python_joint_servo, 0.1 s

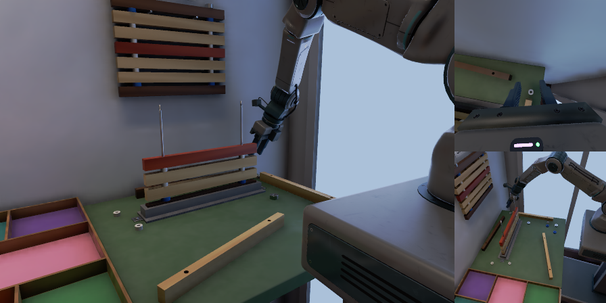R joints 0 57 -19 80 66 32 99, 755 -89 92, 46 17 -87, 35 -94 0, 38. Torso joints 580. Base. Camera -103 461 315, 87 -45 -21, -46 -89 -1
arm.servo_j([0.006, 1.003, -0.334, 1.402, 1.145, 0.566, 1.720])
arm.gripper.move(0.038)
torso.move(0.580)
base.move(0.000, 0.000, 0.000)

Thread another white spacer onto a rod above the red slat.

arm.servo_j([0.018, 1.016, -0.292, 1.455, 1.215, 0.472, 1.679])
